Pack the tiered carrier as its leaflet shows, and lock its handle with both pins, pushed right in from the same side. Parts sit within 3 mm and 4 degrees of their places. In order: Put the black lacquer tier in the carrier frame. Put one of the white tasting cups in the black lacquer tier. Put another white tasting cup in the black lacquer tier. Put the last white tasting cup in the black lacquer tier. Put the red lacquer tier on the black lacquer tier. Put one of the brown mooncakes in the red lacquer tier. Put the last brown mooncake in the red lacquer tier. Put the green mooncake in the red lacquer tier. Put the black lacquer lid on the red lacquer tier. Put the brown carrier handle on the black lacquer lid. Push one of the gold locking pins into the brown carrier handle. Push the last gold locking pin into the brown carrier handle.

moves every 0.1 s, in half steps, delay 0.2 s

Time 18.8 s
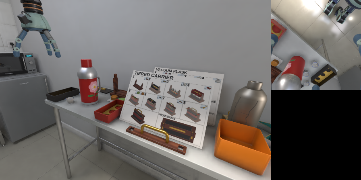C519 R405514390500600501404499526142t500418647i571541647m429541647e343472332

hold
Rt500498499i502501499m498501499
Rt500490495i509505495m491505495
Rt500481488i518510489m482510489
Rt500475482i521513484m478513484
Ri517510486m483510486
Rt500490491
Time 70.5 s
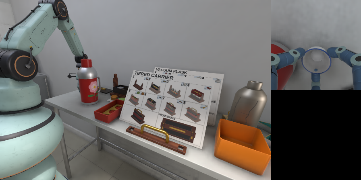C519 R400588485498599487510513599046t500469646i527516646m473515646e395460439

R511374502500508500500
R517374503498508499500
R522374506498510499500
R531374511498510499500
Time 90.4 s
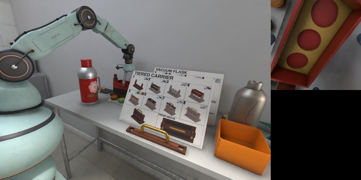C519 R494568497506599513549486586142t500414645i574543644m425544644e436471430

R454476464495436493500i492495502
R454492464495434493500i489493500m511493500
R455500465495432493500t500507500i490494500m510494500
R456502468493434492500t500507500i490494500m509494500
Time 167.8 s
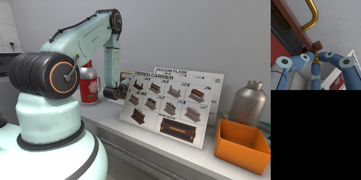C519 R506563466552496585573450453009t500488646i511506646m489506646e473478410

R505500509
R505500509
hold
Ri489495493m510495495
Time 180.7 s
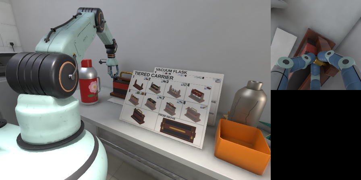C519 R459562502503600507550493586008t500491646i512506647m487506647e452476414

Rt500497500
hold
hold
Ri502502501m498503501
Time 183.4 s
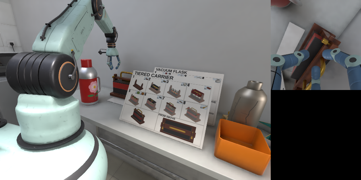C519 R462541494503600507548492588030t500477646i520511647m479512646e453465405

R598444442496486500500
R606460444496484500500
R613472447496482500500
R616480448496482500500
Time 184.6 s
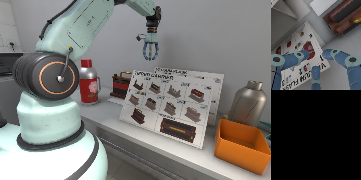C519 R532520459499600502512498599030t500477646i520511647m479512646e480455387

R596504455497490499500
R576504464
R542502480500498500500
R513500495
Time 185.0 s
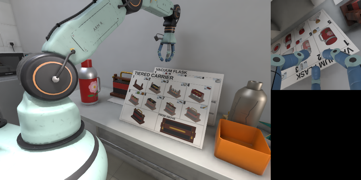C519 R554521449498600501503499600030t500477646i520511647m479512646e493463386

hold
hold
hold
hold
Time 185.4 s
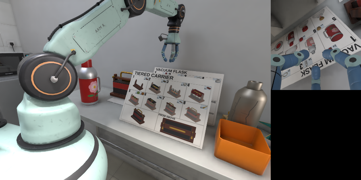C519 R558521447498600501503499600030t500477646i520511647m479512646e497465386

B499498500
B499495500
B498491500
B497487500
B496483500
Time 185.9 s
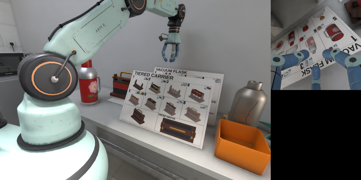C519 R558521447498600501503499600030t500477646i520511647m479512646e497465385

B495480500
B494477500
B494474500
B493472500
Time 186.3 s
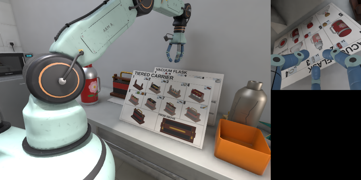C519 R566521443498600501503499600030t500477646i520511647m479512646e504465382

B492469501
B492467501
B492465500
B491464500
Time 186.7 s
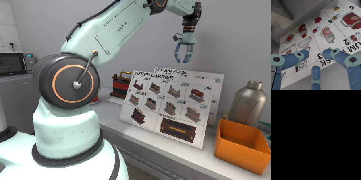C519 R578521435498600501503499600030t500477646i520511647m479512646e518465374

B491462500
B491462500
B490461500
B490461500
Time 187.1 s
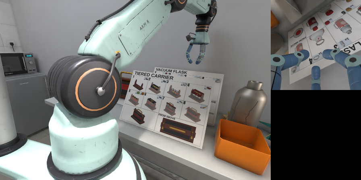C519 R591521428498600501503499600030t500477646i520511647m479512646e529465367

B490461500
B491462500
B491464501
B492465501
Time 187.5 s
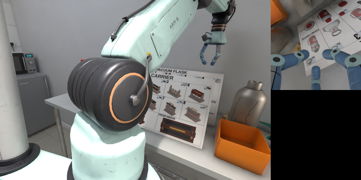C519 R606521419498600501503499600030t500477646i520511647m479512646e544465359

B492466500
B492468500
B493471500
B493473500
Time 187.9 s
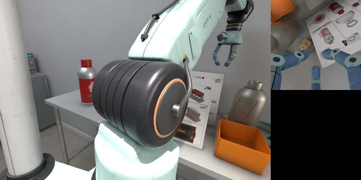C519 R620521412498600501503499600030t500477646i520511647m479512646e557465351

B494477500
B495480500
B496483500
B497486500
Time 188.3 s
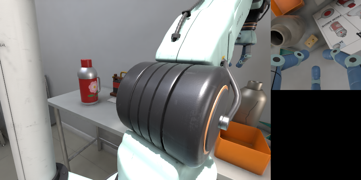C519 R630521406498600501503499600030t500477646i520511647m479512646e568465345

B498491500
B499494500
hold
hold
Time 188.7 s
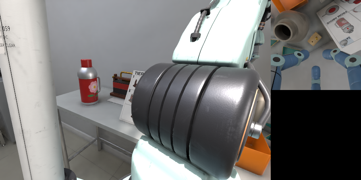C519 R635521404498600501503499600030t500477646i520511647m479512646e573465342

hold
hold
hold
R515518510i499500499
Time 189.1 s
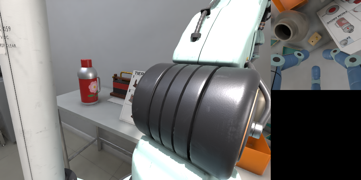C519 R634521404498600501503499600030t500477646i520511647m479512646e574465342

R528538521t500503499i495497498m504498498
R536556525t500502500i499499500m502499500
R534564522t500502499i496498499m503498499
R526570517502502499500t500504499i493496498m506496498
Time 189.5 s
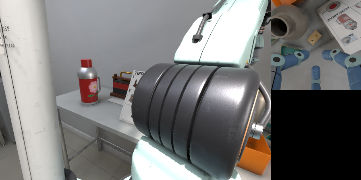C519 R638526406498600501503499600026t500479646i518510646m481511646e577470344

R518570515t500500501i499500500m501500500
R513574511t500503500i497498499m503498499
R507576508t500498501i505503502m497502502
R502576503
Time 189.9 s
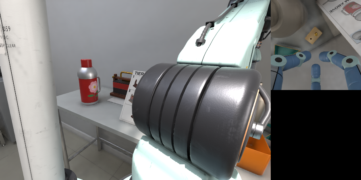C519 R643542410498600501504499600019t500481646i514508645m484509645e582480348

R498576501
R497576499
R497578499
R497576499
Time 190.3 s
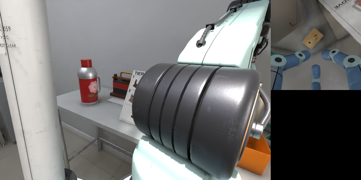C519 R644558411498600501504499600025t500480646i518510647m482510646e583483349

R497574499
R497564499
R497552499
R497532499
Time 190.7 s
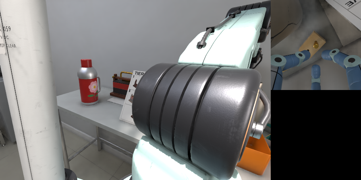C519 R643575410498600501504499600025t500480646i518510647m482511646e584487351

R500510500
hold
hold
R500518500t500501500i497498499m503498499
R500536500t500505498i493496497m507496497
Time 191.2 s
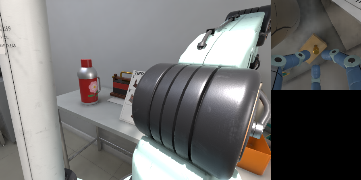C519 R643580410498600502504498600025t500480646i518510647m482511646e585490352

R499542503501498502500t500501500i497498499m502499499
R499534503t500504499i495497498m505497498
R500520500500500500500t500499501i501500501m499501501
Rt500499501i503502502m498501502
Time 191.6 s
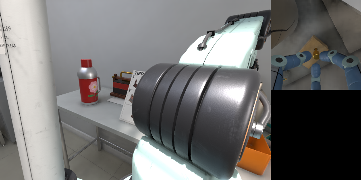C519 R643586410498600502503498600017t500483645i514508645m486508645e586493353

Ri504502502
Rt500504501i498499501m502499501
Ri496498500
Rt500505500m504498500
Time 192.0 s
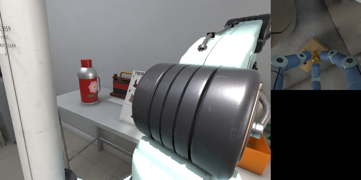C519 R643589410498600502503498600020t500482646i515509646m485509646e586494353

Rt500506500i495497500m504497500
Rt500506500i496497500m504497500
Rt500502499i498499499m502499499
Rt500504497i494496496m506496496
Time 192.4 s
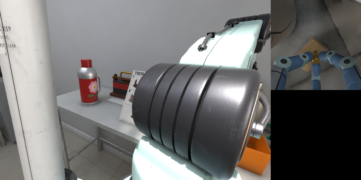C519 R643589410498600502503498600012t500487647i512507647m488507647e586494353

Rt500507495i489494493m510494493
Rt500509495i489494493m511494493
hold
Rt500508496
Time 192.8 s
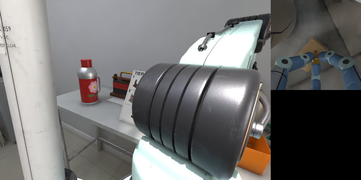C519 R643589410498600502503498600009t500488647i511506647m489506646e586494353

R500498500
R500484500
R500468500
R500456500
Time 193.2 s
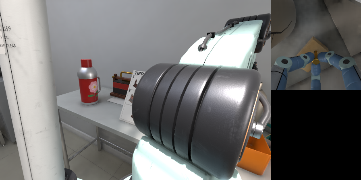C519 R643589410498600502503498600009t500488646i511506646m489506646e586494353

R499448498
R502430499
R502414499
R503406501
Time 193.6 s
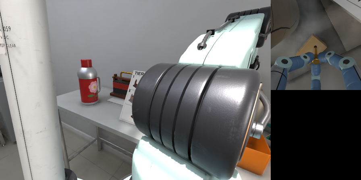C519 R643580410498600502503498600009t500488646i511506646m489506646e585490352

R502410499
R502408499
R502408499
R500406500
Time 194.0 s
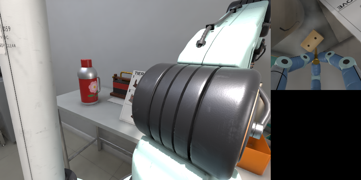C519 R643561410498600502503498600009t500488646i511506646m489506646e583483349

R498404501
R484398500
R465390500
R434396499
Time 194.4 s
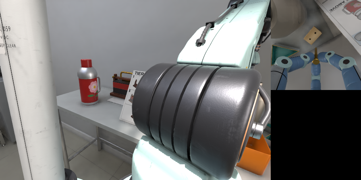C519 R643540410498600502503498600009t500488646i511506646m489506646e582481348

R412414500500502500500
R398438500509506499500
R398462500520512498500
R394476502530520496500
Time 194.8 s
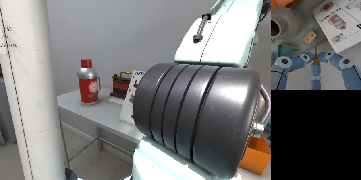C519 R628517411498600503504497600009t500488646i511506646m489506646e569462343

R393484507537524497500
R390488514541528499500
R390492522545532502500
R390496530547534505500
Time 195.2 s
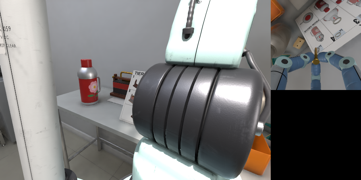C519 R608512412503597523517477596009t500488646i511506646m489506646e552445329

R389498537549534508500
R389500544549534513500
R389504551550532517500
R392506556549532520500
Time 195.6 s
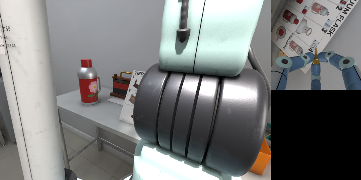C519 R584511419510584553540448575009t500488646i511506646m489506646e535435313

R389506560548530523500
R387506561545526522500
R384506563544526523500m510496495
R381502565542522524500
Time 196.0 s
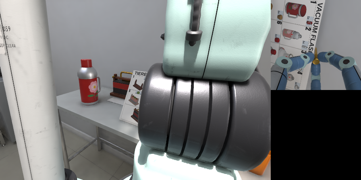C519 R561511431516563576563434541009t500488646i511506646m489506646e529433308

R377502567539518523500
R380506568536516523500
R382508567535514524500
R386518559531510521500
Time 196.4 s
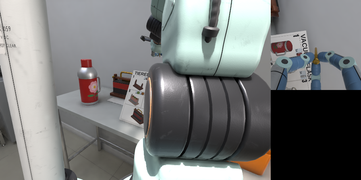C519 R537511443523541588578438509009t500488646i511506646m489506646e525435317

R391528555526510517500
R398544548523510512500
R404560542521508508500
R422576529516508504500
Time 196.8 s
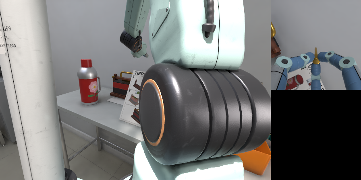C519 R513514456527525593587451488009t500488646i511506646m489506646e515443334

R438588517514510501500
R454600508514512496500
R470606501512514493500
R495608496510514489500
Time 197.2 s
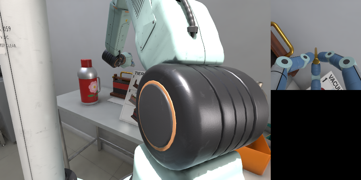C519 R496530463533514593587457475009t500488646i511506646m489506646e501457351

R519602493509516488500
R535584493506516490500
R543560494504512491500
R540538493502508492500
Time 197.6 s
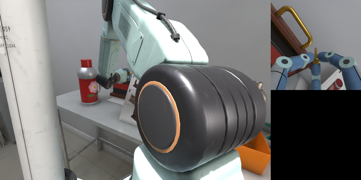C519 R494552462544504590580454462009t500488646i511506646m489506646e491477364

R534526494500506496500
R521514497499504498500
hold
hold
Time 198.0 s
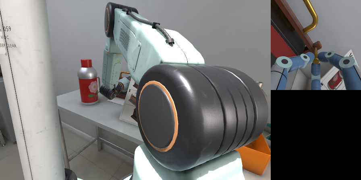C519 R503562461551500586575450456009t500488646i511506646m489506646e492486369

hold
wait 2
R501500502502500499500
R503502505
R504502507502498499500
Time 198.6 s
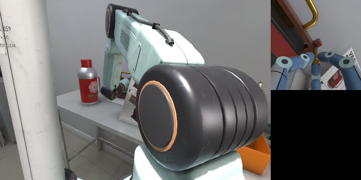C519 R504562461551500586574450456009t500488646i511506646m489506646e492486369

R504502507503498498500
R505502509
R505502509
R505500509
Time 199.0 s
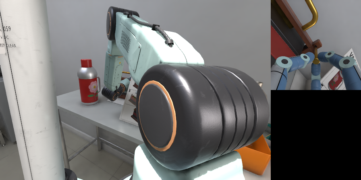C519 R505563462551497586574450455009t500488646i511506646m489506646e493488370

R505500509
R506500510m511497495
R506500510
R505500509
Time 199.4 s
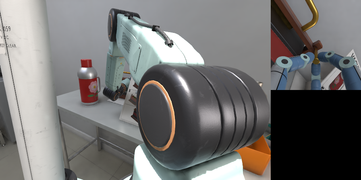C519 R506563464551497586574450455009t500488646i511506646m489506646e493489371

R505500509
R505500509
R506500510
R506500510
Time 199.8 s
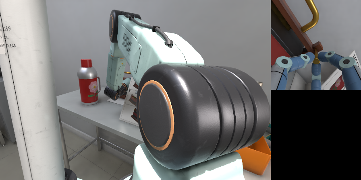C519 R507563466551497586574450455009t500489646i511506646m489507646e494490371

R505502509
R505500509
R505500509
R506500510
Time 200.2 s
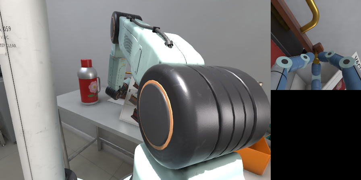C519 R508563468551497586574450455009t500489646i511506646m489507646e495490372

R506500510
R505500509i488495494m510496495
R505500509
hold
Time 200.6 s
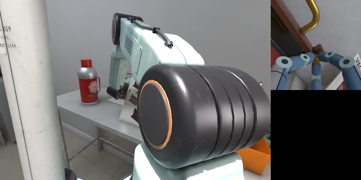C519 R509563470551497586574450455009t500489646i511506646m489507646e496491373

hold
hold
R501500502
hold
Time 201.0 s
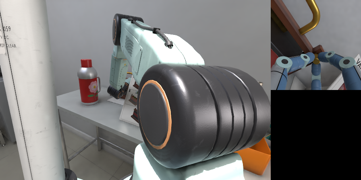C519 R510563471551497586574450455009t500489646i511507646m489507646e497492373

R504500502
hold
R500500500
hold
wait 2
